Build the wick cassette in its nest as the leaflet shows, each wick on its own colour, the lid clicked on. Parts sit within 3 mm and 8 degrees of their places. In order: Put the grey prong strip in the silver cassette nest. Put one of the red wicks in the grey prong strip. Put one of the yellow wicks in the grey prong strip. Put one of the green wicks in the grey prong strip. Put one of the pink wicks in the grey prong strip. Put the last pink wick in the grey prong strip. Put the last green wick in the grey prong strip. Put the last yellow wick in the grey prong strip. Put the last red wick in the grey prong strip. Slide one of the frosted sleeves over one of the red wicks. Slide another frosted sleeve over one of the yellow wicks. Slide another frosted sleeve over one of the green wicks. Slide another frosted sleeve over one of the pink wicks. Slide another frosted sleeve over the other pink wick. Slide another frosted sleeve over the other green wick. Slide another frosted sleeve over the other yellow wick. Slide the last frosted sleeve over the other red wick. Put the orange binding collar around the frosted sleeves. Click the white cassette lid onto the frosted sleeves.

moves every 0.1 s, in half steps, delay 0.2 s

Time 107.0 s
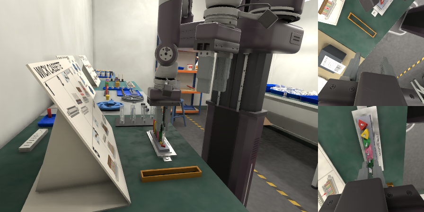C514 R502557392500600501597500525013e503430400 L527517352500600500575500566050e538391361

hold
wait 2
R499500503500500500515
R499500503500500500509
hold
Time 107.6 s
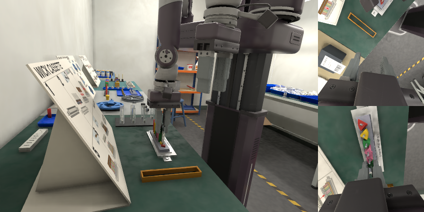C514 R502558391500600500597500525013e503432400 L527517352500600500575500566050e538391361

R501498502
hold
hold
hold
R499486503
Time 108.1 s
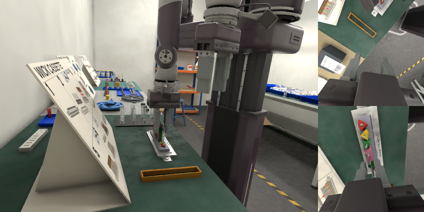C514 R502558392500600500597500525022e503432400 L527517352500600500575500566050e538391361

R499474503
R499460503
R497450504500496500500
R486458511500484500500
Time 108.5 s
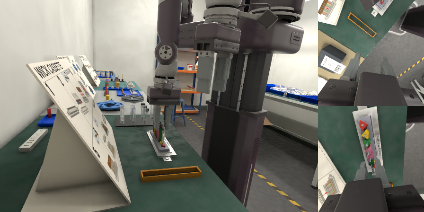C514 R501553392500600500597500525022e503427401 L527517352500600500575500566050e538391361

R471474518500470500504
R465482524500462500500
R466484526500460500500
R468488526500462500500
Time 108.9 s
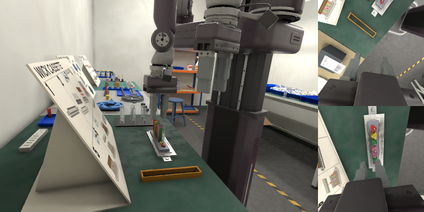C514 R496546394500600500590500543026e499420404 L527517352500600500575500566050e538391361

R471494532501462502500
R473498535501462502500
R473500535501462502500
R471498536500462500503
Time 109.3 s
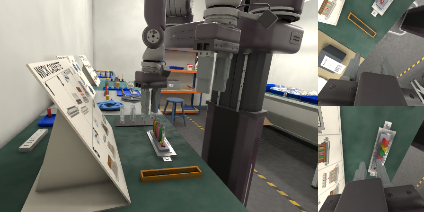C514 R490545400500600500574500567026e493418410 L527517352500600500575500566050e538391361

R471496536500462500500
R470498535501462502496
R469500533501462502500
R469498533503462501500
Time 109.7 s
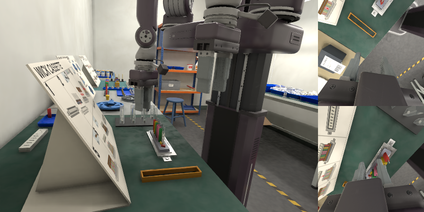C514 R483545407500600499552500585026e488418416 L527517353500600500575500566050e538391361

R470498535503462501500
R473498535500462500500
R474498537500462500500
R472498538501462502500
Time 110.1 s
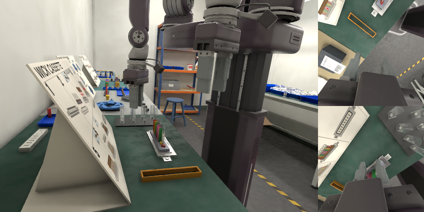C514 R477544414500600500526500596025e482418422 L527517352500600500575500566050e538391361

R472498538501462502503
R471498536501462502500
R473498535501462502496
R472498534501462502500
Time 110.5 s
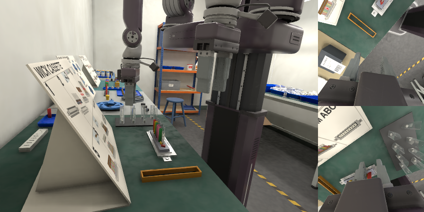C514 R471544421500600500501500600028e479418427 L527517353500600500575500566050e538391361

R470498535501462502500
R469498533500462500500
R469498533500462500500
R472498534501462502500
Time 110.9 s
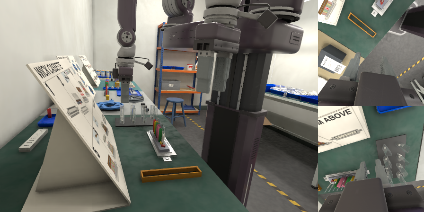C514 R464544429500600499469501595023e473418436 L527517353500600500575500566050e538391361

R473500535501462502500e456498515
R473500535503464501500e453498514 Le496498497
R472500534500462500500e457498516 Le500500500
R474500533500462500500e469500524
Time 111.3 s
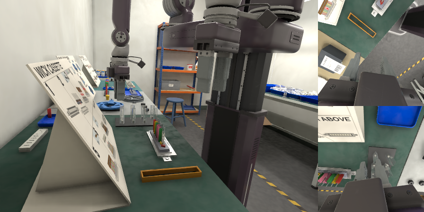C514 R457543436500600500444500583023e467417441 L527517353500600500575500566050e537391361

R473498531500462500500e490502529
R473496522500462500500e500504527
R472496511498462501500e499504516 Le504500503
R472498502500462500500e494506505 Le499500498
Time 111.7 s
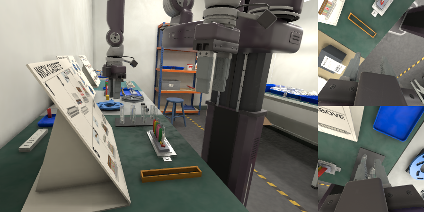C514 R451544442500600500423500564023e463418446 L527517353500600500575500566050e538392362

R475502499501462502500
R474502497501462502500
R471500496500462500500
R476502496500462500500
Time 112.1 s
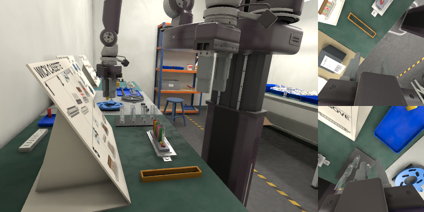C514 R445544442500600500408500539023e462419447 L527517353500600500575500566050e538391362

R474502497501462502500
R476502496500462500500
R473502495500462500500
R473502495498462501500
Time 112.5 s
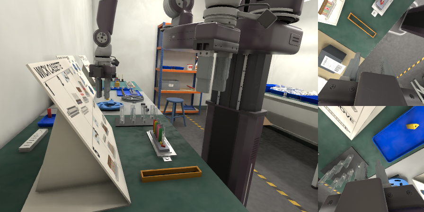C514 R440544441500600500401500515023e460420446 L527517353500600500575500566050e538391362

R474502497499462503500
R473500495501462502500
R476500496500462500500
R473500495500462500500
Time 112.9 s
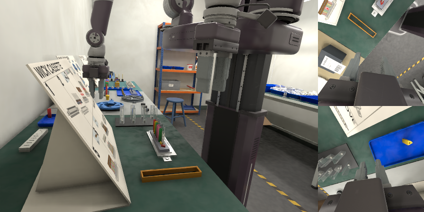C514 R433545440500600500401500483023e457423446 L527517353500600500575500566050e538391362

R474502497500462500500
R473500495501462502500
R473500495499462503500
R476500496498462501500
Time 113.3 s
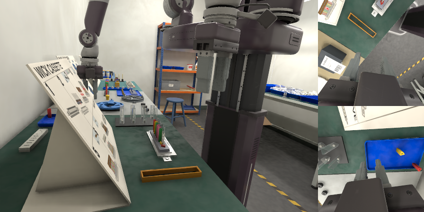C514 R427546439500600500410500456023e454425446 L527517353500600500575500566050e538391362

R474500497500462500500
R464506495500464500500
R456512492500462500500
R452514492499462503500
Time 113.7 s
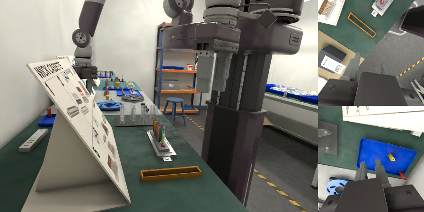C514 R420547438501600500426501433023e451428445 L527517353500600500575500566050e538391362

R452514492499462503500
R454514491501464502500
R459514493500468500500
R470520492498482501500
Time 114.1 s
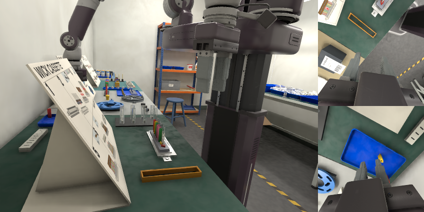C514 R411550436501600500445500416023e448433445 L527517353500600500575500566050e538391362

R483526493499494503500
R492522493
R497516495
hold
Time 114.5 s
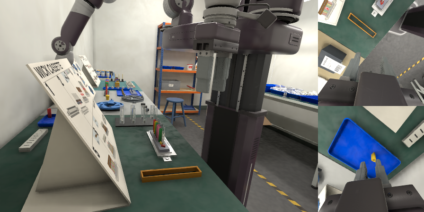C514 R405556434501600500455500410023e445442444 L527517353500600500575500566050e538391362

hold
hold
hold
hold
hold
